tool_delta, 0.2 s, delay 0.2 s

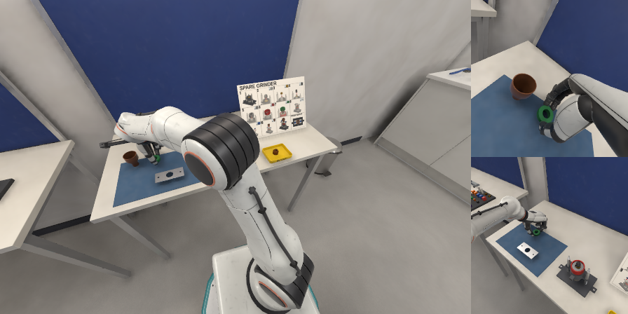R -400 558 544, 0 100 0, -35 0 94, 40, tips 21 35 176, 34 96 178, 9 95 177, -14 57 87, -30 57 78. Camera 592, 0 72 70, 100 0 0

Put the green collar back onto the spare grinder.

R472493444500500500485t501518496i499489497m500492497r499502494l499502496
